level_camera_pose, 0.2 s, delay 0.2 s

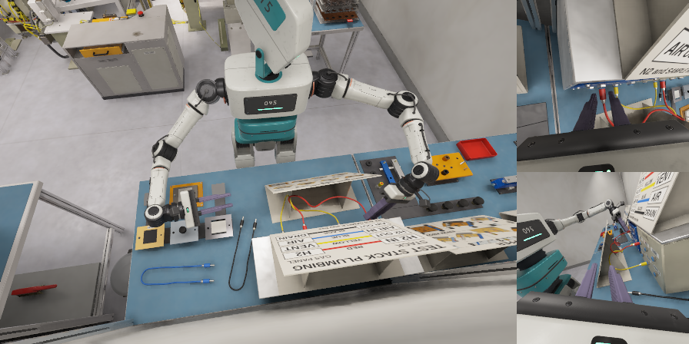R -124 835 316, 92 23 31, 16 49 -86, 28. L 440 919 275, -44 84 -33, -85 -50 -14, 28. Base. Camera 1060, -1 89 46, 100 1 0
R469709329592523531516549414028 L610730319456584467415450486028 B500500500

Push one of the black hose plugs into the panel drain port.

R472713329584535541528535411026 L618714327461587469412455485028
